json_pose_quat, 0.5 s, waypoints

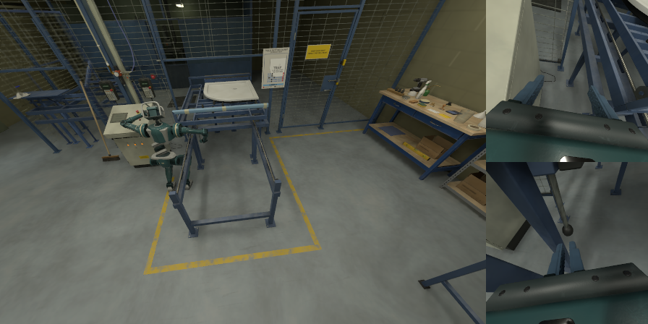R 464 -337 520, 71 47 -53, 55 -84 -1, 11. L 455 257 970, 82 -1 -57, 0 -100 2, 85. Base. Camera -1708 -1097 2012, 74 4 -67, 2 -100 -3
{"right": {"position": [0.464, -0.337, 0.520], "rotation": [0.142, -0.838, -0.249, -0.465], "gripper": 0.011}, "left": {"position": [0.455, 0.257, 0.970], "rotation": [0.008, 0.886, 0.003, 0.464], "gripper": 0.085}, "base": [0.000, 0.000, 0.000]}

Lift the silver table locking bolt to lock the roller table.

{"right": {"position": [0.524, -0.300, 0.399]}, "left": {"position": [0.455, 0.257, 0.971]}}
